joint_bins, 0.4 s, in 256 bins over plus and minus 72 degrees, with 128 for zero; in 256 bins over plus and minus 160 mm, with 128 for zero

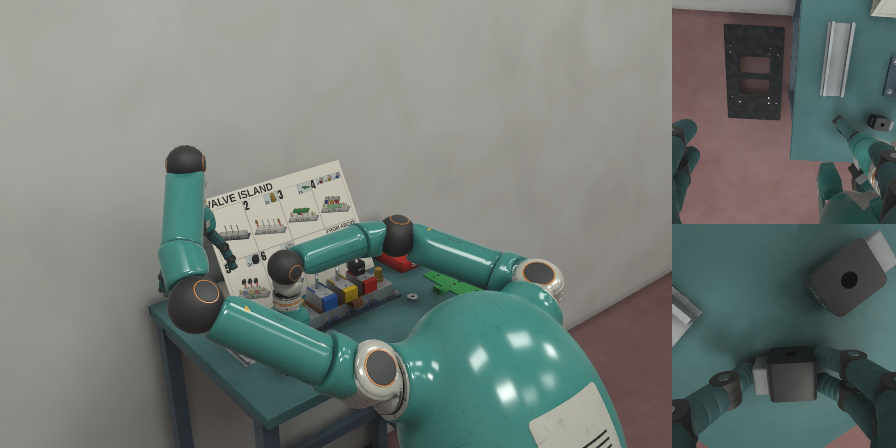R joints 135 11 -72 76 99 -94 -133, 392 195 22, -1 1 -100, -67 -74 0, 43, tips 0 -30 146, 12 30 146, -12 31 147. L joints 169 86 -104 83 -61 116 -57, 470 346 261, 0 0 -100, 0 -100 0, 126, tips 0 75 145, 12 -74 147, -12 -74 147. Torso joints 317. Base. Camera -750 920 1007, 72 -54 -44, -61 -79 -3

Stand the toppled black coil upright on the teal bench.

140 115 119 120 122 117 133 113 128 123 128 128 132 128 128 132 128 128 128 128 128 128 128 128 255 128 128 128 128 128 128 128 128 128 128 128 128 128
